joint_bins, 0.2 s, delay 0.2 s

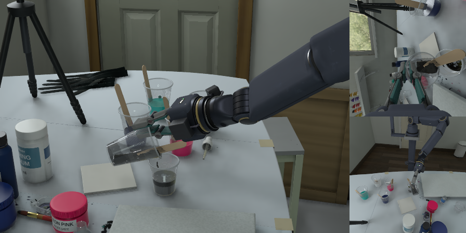R joints -54 79 -52 102 20 -29 -50, 706 62 147, 89 -22 -40, -42 -6 -91, 7. Camera 409 957 629, 23 -87 -44, -97 -25 -1

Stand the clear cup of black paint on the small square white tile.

142 114 140 109 103 166 117 0
